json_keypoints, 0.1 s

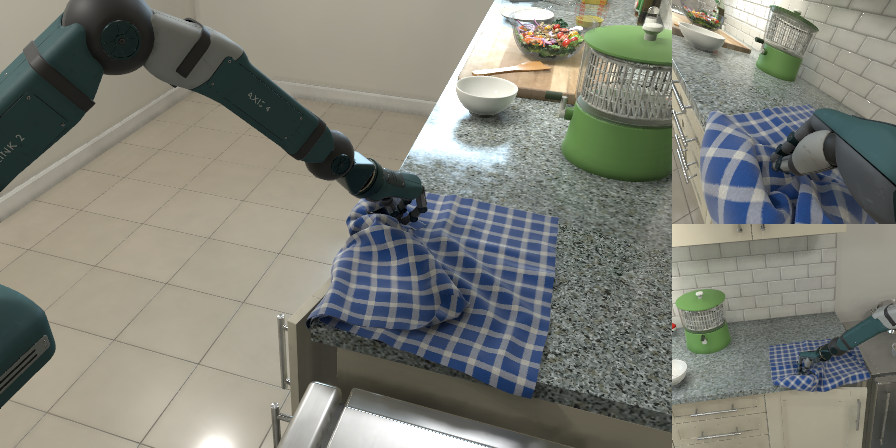R 612 -439 929, 36 5 -93, 46 -88 13, 0, tips 13 43 125, 21 49 125, 4 56 124. Camera -310 -640 1523, 79 27 -55, 33 -94 1
{"arm": {"points": [568.4, -445.1, 1041.0, 607.4, -430.5, 928.0, 616.6, -448.0, 930.7], "thumb": [13.3, 43.5, 124.9], "index": [21.3, 49.2, 125.3], "middle": [4.0, 55.9, 124.2]}}

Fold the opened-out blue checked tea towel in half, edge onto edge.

{"arm": {"points": [570.9, -445.8, 1053.1, 605.9, -432.1, 938.7, 615.8, -449.3, 941.4], "thumb": [21.3, 85.5, 99.9], "index": [17.2, 20.2, 108.3], "middle": [5.0, 42.9, 118.2]}}
